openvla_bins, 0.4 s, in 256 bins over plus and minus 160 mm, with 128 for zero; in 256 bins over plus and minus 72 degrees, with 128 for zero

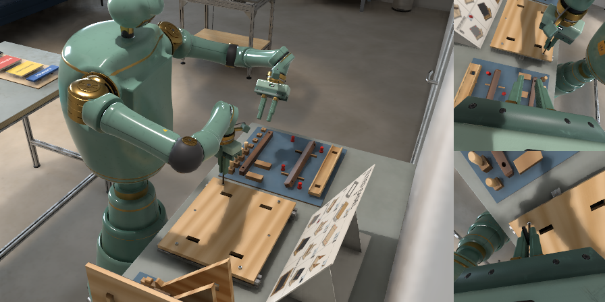R -10 61 1567, -1 82 58, 75 39 -53, 4. L 129 -117 1622, -29 96 -5, -91 -25 33, 24. Base. Camera 1037, 2 -82 -56

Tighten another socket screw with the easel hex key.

128 125 126 128 128 128 0 128 128 128 128 128 128 55 128 128 128
